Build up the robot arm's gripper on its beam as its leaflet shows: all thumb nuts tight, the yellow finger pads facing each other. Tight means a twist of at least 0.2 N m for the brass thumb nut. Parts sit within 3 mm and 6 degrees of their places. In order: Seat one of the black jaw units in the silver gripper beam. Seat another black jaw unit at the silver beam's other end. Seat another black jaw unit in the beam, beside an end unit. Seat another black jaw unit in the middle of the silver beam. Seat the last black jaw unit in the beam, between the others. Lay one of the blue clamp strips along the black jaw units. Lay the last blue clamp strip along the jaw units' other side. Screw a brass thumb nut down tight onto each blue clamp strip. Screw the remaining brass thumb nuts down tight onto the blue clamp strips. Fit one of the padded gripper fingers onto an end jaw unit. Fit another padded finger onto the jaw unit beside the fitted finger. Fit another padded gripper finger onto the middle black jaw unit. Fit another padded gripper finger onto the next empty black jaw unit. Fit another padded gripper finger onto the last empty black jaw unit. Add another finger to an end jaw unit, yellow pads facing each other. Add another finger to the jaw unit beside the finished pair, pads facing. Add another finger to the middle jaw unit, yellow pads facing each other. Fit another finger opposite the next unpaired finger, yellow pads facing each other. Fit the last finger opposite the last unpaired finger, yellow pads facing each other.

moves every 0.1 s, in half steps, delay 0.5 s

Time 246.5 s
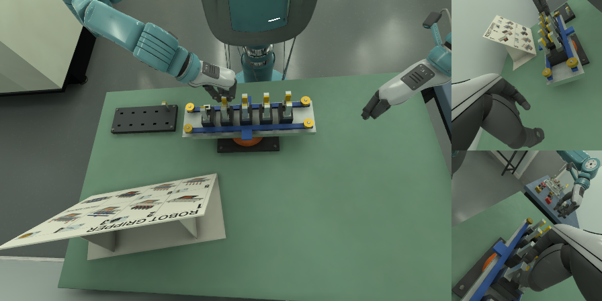C567 R479625335500600500600500497005t516532625i516559626m507545563e402579380 L571626318500600500588500548023t516480624i515426625m506456574e627582390

R477460508502528499500
R461468511500552500500m500500504e451468548
R447478514500574500500
R440490518500586500500m499500502
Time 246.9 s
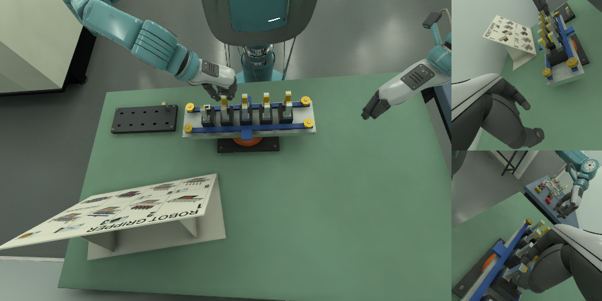C567 R479623335500600500600500497009t516529625i516563626m507544564e402579381 L571626318500600500588500548023t516480624i515426625m506456574e627582390

R438500518500590500500
R436510519502590499500m500501502
R436518519501592497500
R436526517500592500500
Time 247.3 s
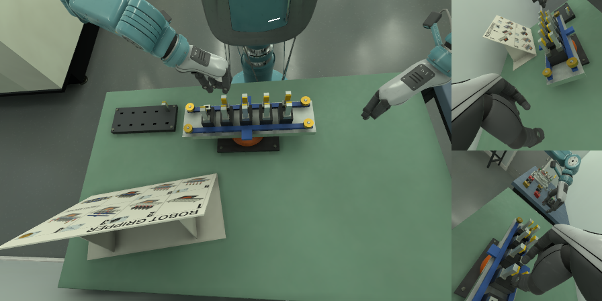C567 R474616336500600500597500477012t515528625i515566626m507543571e396574386 L571626318500600500588500548023t516480624i515426625m506456574e627582390

R436528517500592500500e487500521
R438534518500592500500e499500507
R440536518500592500500e502500495
R440542518503592501500
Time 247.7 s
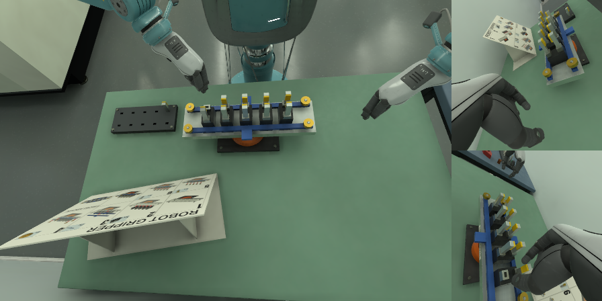C567 R461615340500600500565500424012t515528625i515566626m506543573e385570399 L571626318500600500588500548023t516480624i515426625m506456574e627582390

R442544517503592501500
R445548518503592501500
R447548519501592502500
R452550519501594502500e522512462
